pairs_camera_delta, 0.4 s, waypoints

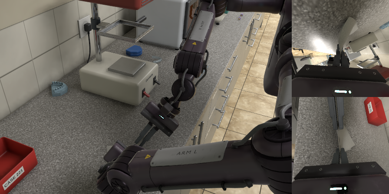R -17 137 875, -62 76 17, -77 -63 2, 4. L -31 149 798, 15 -15 98, -77 -64 2, 3. Camera 647, 2 -82 -57

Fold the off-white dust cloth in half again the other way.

R: position x=+15 y=+16 z=+0 rotation rx=+0.0 ry=+0.0 rz=+0.0 grip=-2 | L: position x=+16 y=+15 z=+1 grip=-1
